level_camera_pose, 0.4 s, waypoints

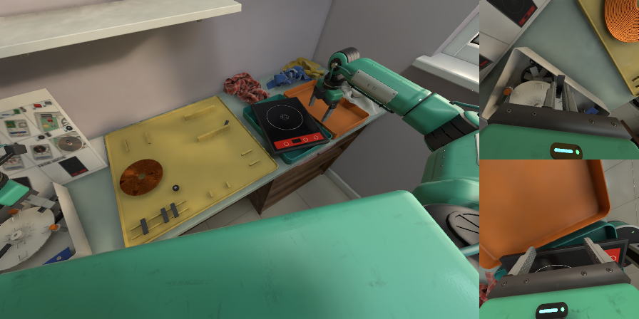R 349 475 575, 0 100 0, 26 0 -96, 100. L -570 461 153, 0 100 1, 94 0 -34, 13. Base. Camera 1361, 0 83 55, 100 0 0
R587619394500600500526500404100 L358615288500600501594500466013 B500500500

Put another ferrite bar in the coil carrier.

L343620281500600501596500472000
